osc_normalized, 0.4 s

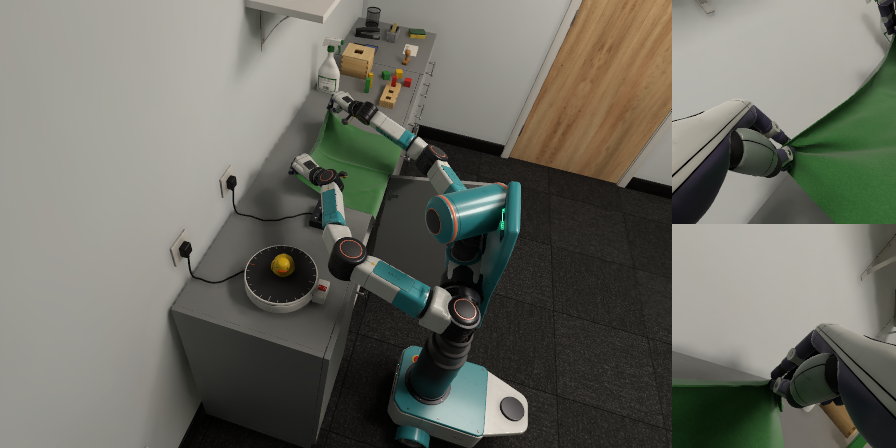R 715 -704 969, 53 -35 -78, 65 -43 63, 0, tips 16 42 123, 23 52 120, 6 48 123, -8 29 64, -17 31 56. L 706 -278 964, 48 -33 -81, -67 46 -58, 0, tips 19 -53 120, 23 -63 123, 5 -42 121, -12 -48 119, -28 -50 106. Camera 303 941 2086, 13 -66 -74, -95 -28 9

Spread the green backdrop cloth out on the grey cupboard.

[0.101, 0.004, -0.077, 0.005, 0.006, -0.015, 1.00, 0.000, 0.000, 0.000, 0.000, 0.000, 0.000, 0.000, 0.000, 0.000, 0.000, 0.000, 0.000, 0.000, 0.000, 0.000, 0.096, 0.009, -0.073, 0.000, 0.000, 0.000, 1.00, 0.000, 0.000, 0.000, 0.000, 0.000, 0.000, 0.000, 0.000, 0.000, 0.000, 0.000, 0.000, 0.000, 0.000, 0.000]
